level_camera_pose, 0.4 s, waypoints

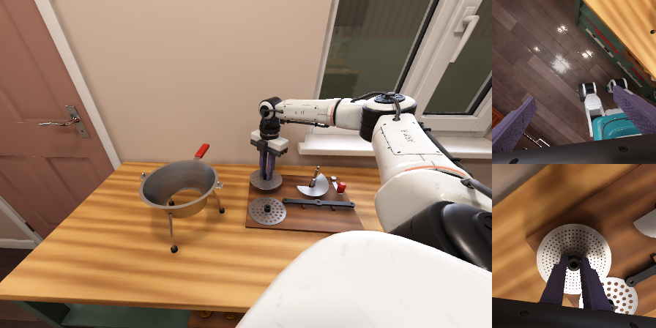R 77 451 589, 0 100 0, 71 0 -70, 21. L -382 45 -61, 0 100 0, 65 0 76, 128. Base. Head -50 34. Camera 513, 0 56 83, 100 0 0
R519613397500600500571500430021 L405511235500600500565500576128 B500500500 E500500

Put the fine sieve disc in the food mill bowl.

R500581385500600500540500408000
